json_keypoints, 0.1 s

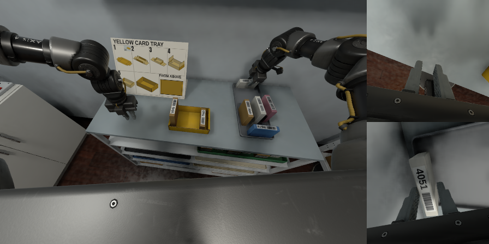R 712 -447 74, 34 -4 -94, -94 10 -34, 33. L 462 231 97, 0 0 -100, 3 -100 0, 22. Base. Head -3 58. Camera 119 -4 581, 53 -3 -85, -5 -100 0
{"right": {"points": [671.5, -442.7, 186.4, 737.1, -449.6, 82.6, 687.0, -444.5, 64.4]}, "left": {"points": [461.9, 231.7, 216.9, 462.3, 210.5, 97.0, 461.2, 252.1, 96.9]}, "base": [0.0, 0.0, 0.000], "head": [-0.052, 1.014]}

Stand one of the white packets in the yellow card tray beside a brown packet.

{"right": {"points": [669.7, -442.6, 186.5, 735.2, -449.4, 82.7, 685.2, -444.3, 64.6]}, "left": {"points": [461.8, 231.8, 216.8, 462.3, 210.6, 96.9, 461.2, 252.2, 96.7]}}
